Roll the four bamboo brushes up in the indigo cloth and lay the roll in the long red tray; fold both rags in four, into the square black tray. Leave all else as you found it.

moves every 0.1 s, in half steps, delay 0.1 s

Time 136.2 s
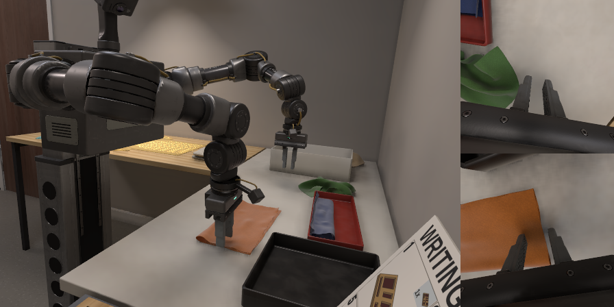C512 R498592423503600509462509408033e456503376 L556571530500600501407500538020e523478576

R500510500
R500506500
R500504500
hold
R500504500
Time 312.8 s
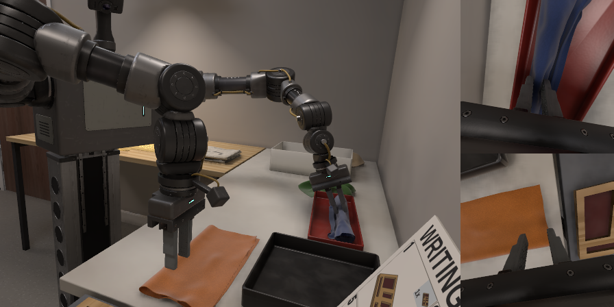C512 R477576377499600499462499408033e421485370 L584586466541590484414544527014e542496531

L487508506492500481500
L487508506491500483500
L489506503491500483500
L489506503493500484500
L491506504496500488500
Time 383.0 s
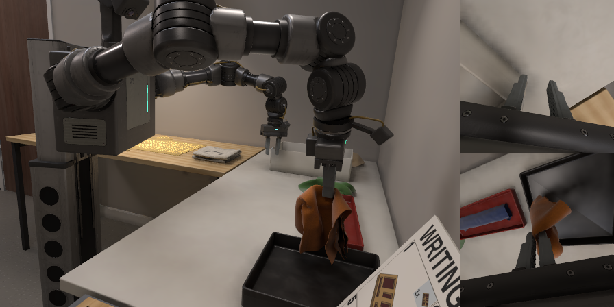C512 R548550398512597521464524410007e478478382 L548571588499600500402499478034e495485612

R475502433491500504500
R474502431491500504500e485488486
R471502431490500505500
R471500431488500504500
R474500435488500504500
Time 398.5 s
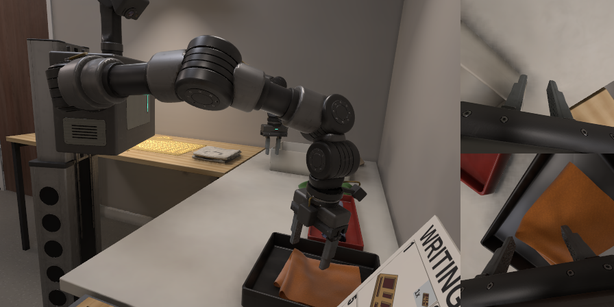C512 R543581401495599513555513418071e487493390 L548571588499600500402499478034e495485612

R497454505496488495495
R496456507498488496500
R497462510498486496496
R493470515498486496500
R489476522498486496495
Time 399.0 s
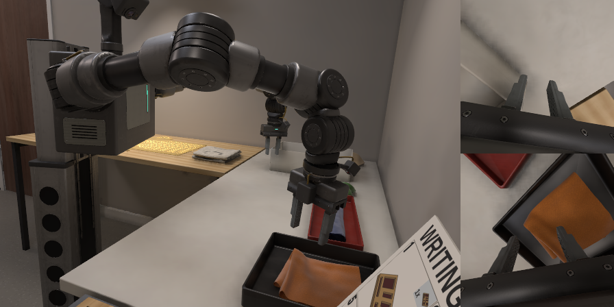C512 R542572403498599510564509424062e484485388 L548571588499600500402499478034e495485612

R484480535497486498500e492476498
R479480546497486498495e493474500
R476480560497486498500e495476504
R473482568495486497496e499480509
R472484574495488497500e503482514
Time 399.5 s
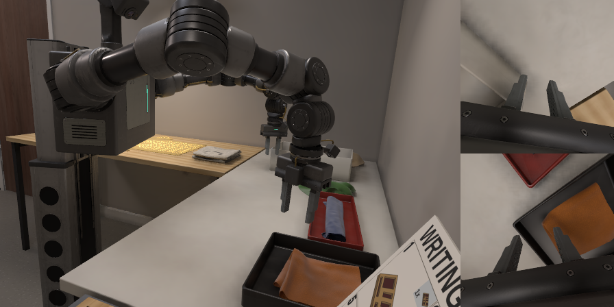C512 R537567416499600506574505433049e483479388 L548571588499600500402499478034e495485612

R470486577496488500495e508482521
R470486580497488501500
R469486582497488501496
R470488577496488500500
R473490572497490498495
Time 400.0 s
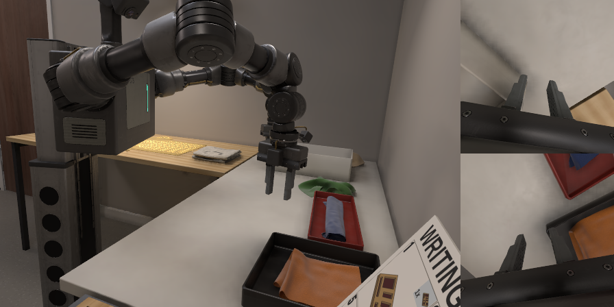C512 R529564437500600502581501441040e486475396 L548571588499600500402499478034e495485612

R475490564498492499500
R478492557497492501495
R482494545497494501500e509488531
R487496534500496500500e506488525
R491496518e502492513
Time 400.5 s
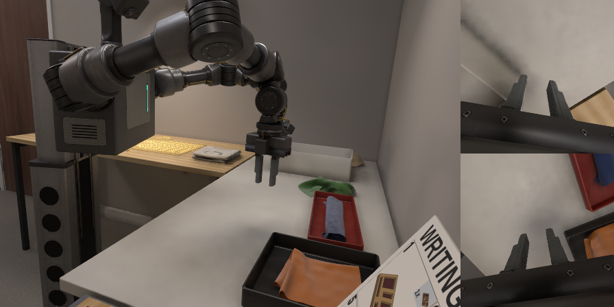C512 R524562451501600500584499446030e489472404 L548571588499600500402499478034e495485612

R497498505500498500500e501498503
hold
R500500500
B500500499
B500500491
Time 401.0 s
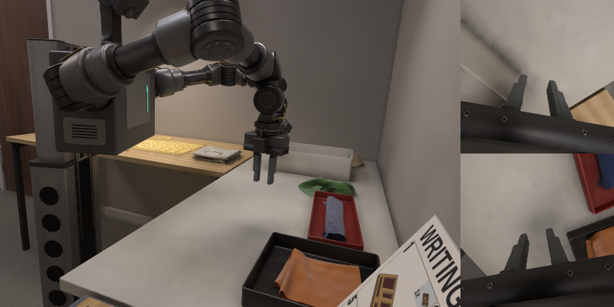C512 R523562451501600499585499447030e489472405 L548571588499600500402499478034e495485612

B500500475
L500498496 B500500457
R500500493 L501498491 B500500443
B500500436
R498500496 B500500433
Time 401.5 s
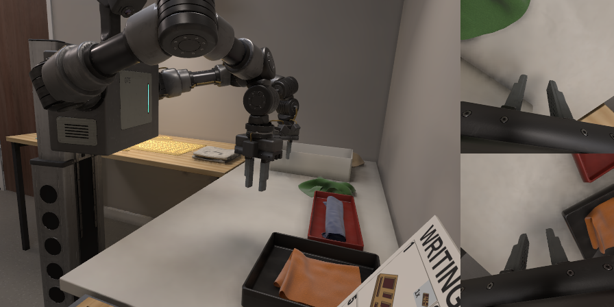C512 R513562430500600499575499434030e471472390 L560572561499600500400499494034e511485594

B500500437
B500500446
B500500460
R501500503 L501500503 B500500476
R502498504
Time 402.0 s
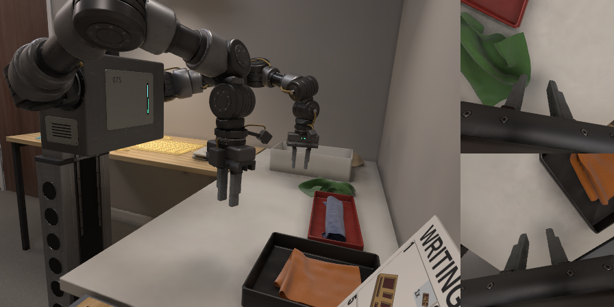C512 R498562410501600500562499422030e450472378 L567571530500600501401499512034e525485571

R503498507 L500500507
hold
hold
hold
L504506493500494500500
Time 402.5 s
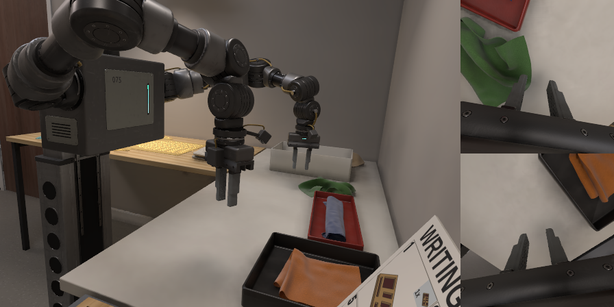C512 R498561411500600499562499422030e450472378 L567571531500600500401499512034e525485572

L509516489501486498503
L512524484501480498500
L512528479501478498496
L514530480500476496500
L515530479500474496492
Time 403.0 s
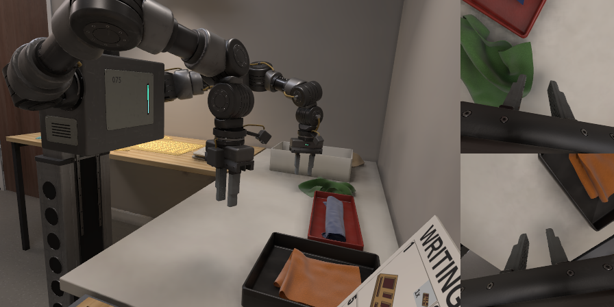C512 R498562411500600499562499422030e450472378 L570577527501600501400501495030e527489567

L515532479500474496500
L517532480499474497500
L516530482499474497500
L512526484501478498497
L511520486501482498500
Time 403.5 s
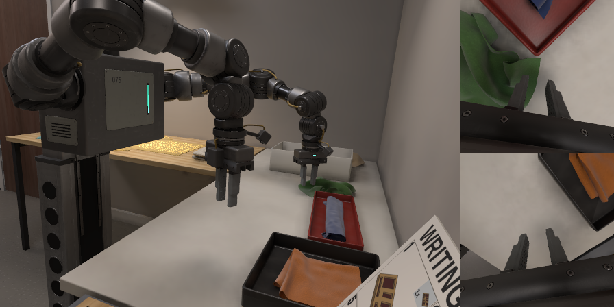C512 R498561411500600499562499422030e450472378 L574585522503600502404503472026e528497559

L508514491499488497500
L504506493499492497500
hold
L500500500
hold
L500502500
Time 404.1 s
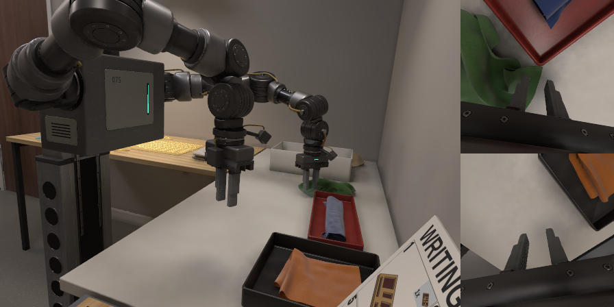C512 R498561411500600499562499422030e450472378 L575587521504600502406505466026e528498557

L499512502
L499522502500502500500
L499524502
L500522500
L500518500
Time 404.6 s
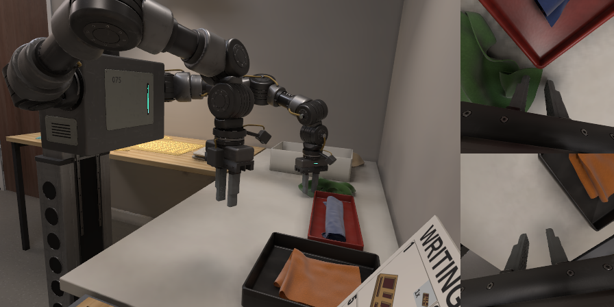C512 R498561411500600499562499422030e450472378 L575592521504600502406504466026e528501557

L500512500
L500504500
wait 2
L500504500500500500496
hold
L502504501501500498492
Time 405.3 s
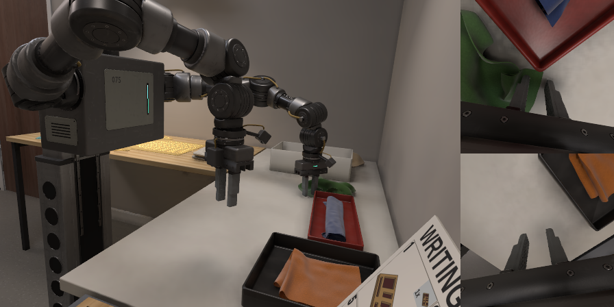C512 R498561411500600499562499422030e450472378 L575593521504600502406505466023e528502556

L503502502
L505502503501500498497
L505502503
L506502501501500498495
L506502501502500497500
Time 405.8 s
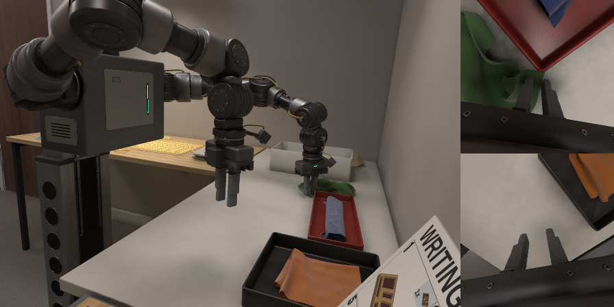C512 R498561411500600499562499422030e450472378 L576593521506600503406506467013e528502556

L505502503501500494496
L503502502501500494500
L505502503501500494497
hold
L503504502501500498500
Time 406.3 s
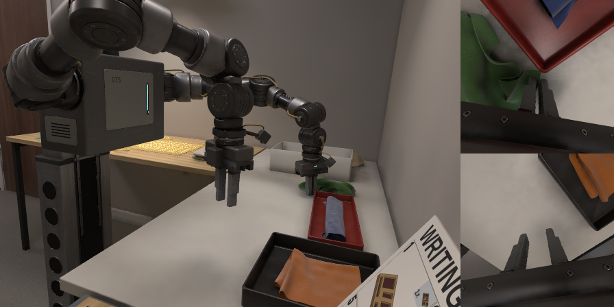C512 R498561411500600499562499422030e450472378 L577593521510599504406511467005e528502558

hold
L502502501501500498495
hold
hold
hold
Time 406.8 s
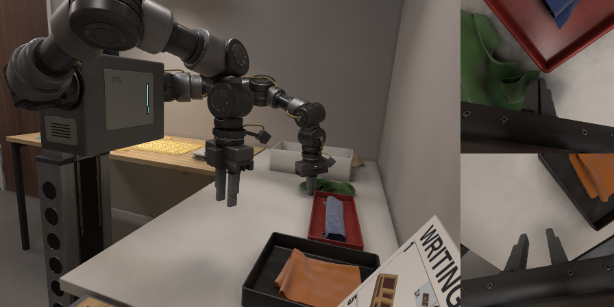C512 R498561411500600499562499422030e450472378 L578593522511599504407512467001e528502558

hold
L500498500
L500496500
hold
L498496499
L496490500
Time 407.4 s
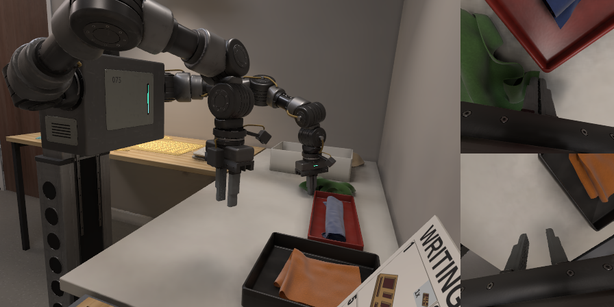C512 R498561411500600499562499422030e450472378 L578593522511599505406512467001e528502558

L495486501
L492486502
L493490503
L496494502
hold
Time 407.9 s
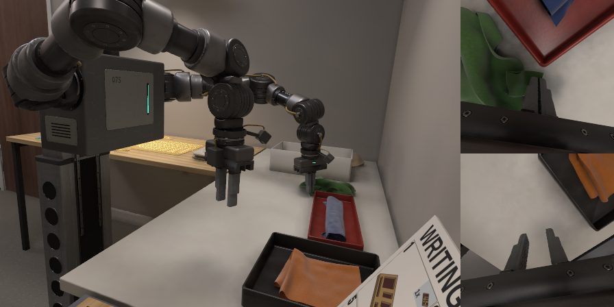C512 R498561411500600499562499422030e450472378 L576590522511599504406512467001e528500560

hold
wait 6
R497500501 L487498506501506503500
R497502501500498500500 L474496512499512506500e498484522
R495502501500496500500 L465492516498518508500e497482536
R493502500500496500500 L460492520498522511500
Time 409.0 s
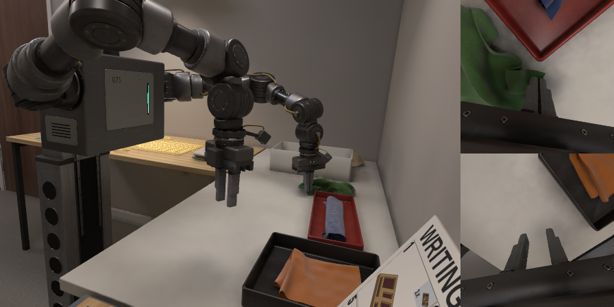C512 R498562411500600499563499422030e450472378 L573589523509600504404510472001e528497564

R493504500500496500500 L454494522498524511500
R493504500500496500500 L452492522498524511500
R493504500500496500500 L452492522498524508500
R494504499500496500500 L451492524498524508500
R493504500500496500500 L450494521500522504500
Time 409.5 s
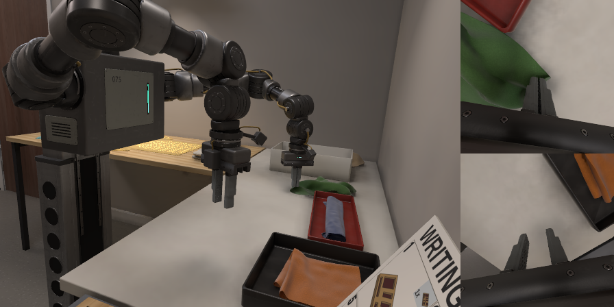C512 R496563411500600499566499425030e450473377 L561587529502600501400502494001e526495576

R493504500500494500500 L451496519499522502500
R491504499500494500500 L449496518499524502500
R490504501500496500500 L447498517498524503500e488488539
R490504501500496500500 L445498514499522502500
R490506501500494500500 L442498512497522501500
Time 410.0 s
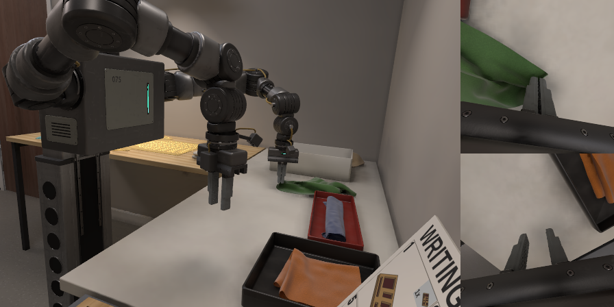C512 R494564411500600499569499428030e449473376 L547587534500600499401500514001e523493586

R491506499500494500500 L442498512497522501500
R491506499500494500500 L443500510499520502500
R492504502500494500500 L445500506499518502500
R490504501500494500500 L444500504499518502500
R490504501500494500500 L444498499499516502500
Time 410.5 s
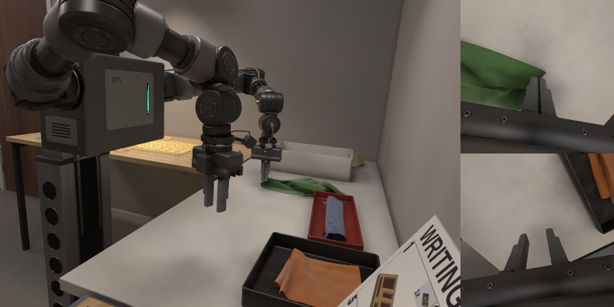C512 R492565411500600499573499432030e448474375 L532586536499600498405500532001e521493593

R490504501500494500500 L443498494497514501500
R490506501500494500500 L437498485497514501500e502494489
R488506500500494500500 L435498477500514500500
R488504500500494500500 L435498468500512500500
R491504499500494500500 L438500463499510502500
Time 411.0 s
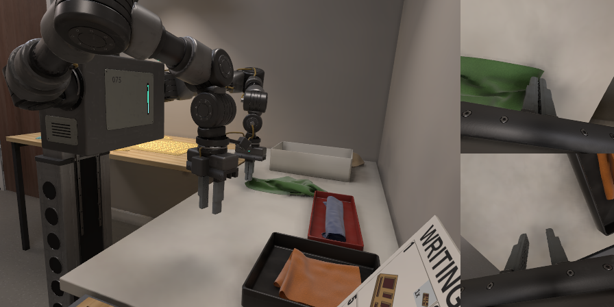C512 R489567411500600499577499436030e447475373 L516586533499600497410501544001e522492589

R492504502500494500500 L445502460499508502500
R490506501500494500500 L454502456499506502500
R491506499500494500500 L463500452499504502500
R489506498500494500500 L470500449
R490504501500494500500 L473500448498502499500
